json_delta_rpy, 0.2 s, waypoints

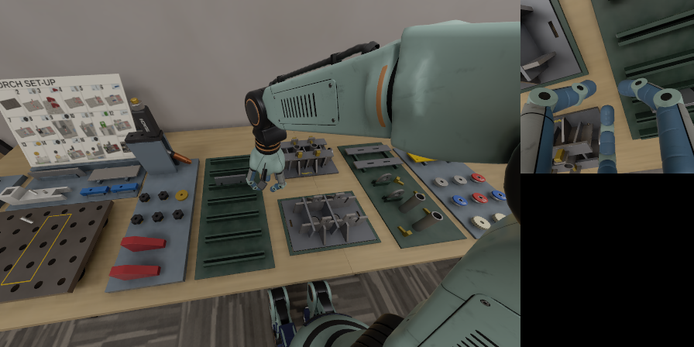R 370 136 109, 0 -1 -100, 73 68 -1, 30, tips 0 -23 146, 20 12 147, -20 12 147. Base. Camera 60 199 536, 64 -9 -77, -14 -99 0

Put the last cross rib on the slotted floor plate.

{"arm": {"position": {"x": 17.8, "y": 23.5, "z": -4.1}, "rotation": {"roll": 0.4, "pitch": -0.5, "yaw": -8.7}, "thumb": {"thumb_x": 0.0, "thumb_y": 0.3, "thumb_z": -0.3}, "index": {"index_x": -0.9, "index_y": -0.8, "index_z": -0.7}, "middle": {"middle_x": -0.3, "middle_y": 0.1, "middle_z": 0.1}}, "base": {"forward": -0.1, "left": -0.2, "turn_left": 0.0}}
